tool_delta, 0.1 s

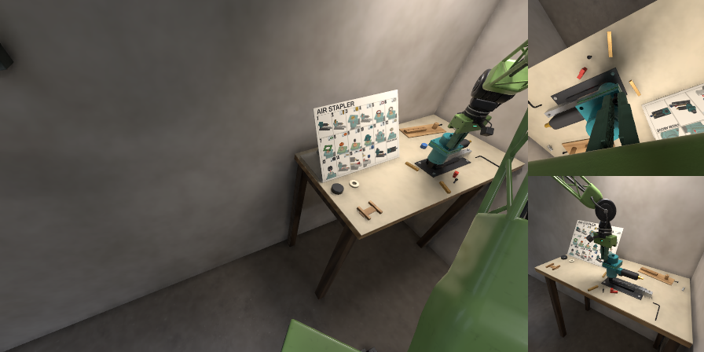R 720 545 702, 0 100 0, -97 0 -25, 9. Base. Head 23 45. Camera 692, 0 71 71, 100 0 0

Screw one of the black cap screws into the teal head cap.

R500500505500500500491 B500500500
